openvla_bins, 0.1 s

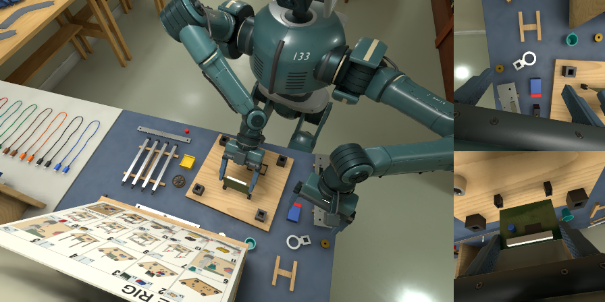R 30 95 752, -22 90 36, 91 33 -27, 89. L 216 165 613, -9 68 73, -83 -46 33, 108. Base. Camera 805, -6 -51 -86

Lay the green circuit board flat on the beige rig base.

128 128 129 130 128 128 183 128 128 128 128 128 128 250 128 128 128
